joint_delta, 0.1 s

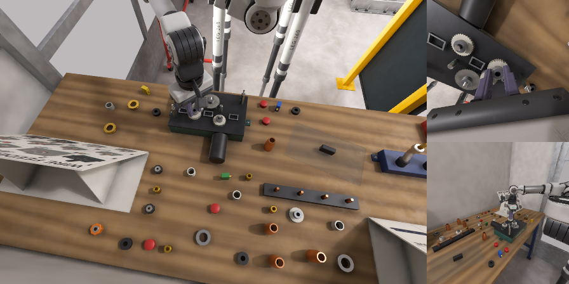R joints 95 107 -81 130 -72 85 -10, 559 -169 98, 1 0 -100, 71 -71 1, 21. Torso joints 588. Base. Camera 911 -53 609, -44 -7 -90, -16 99 0

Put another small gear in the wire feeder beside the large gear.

R499497493502493496501490 B500500500
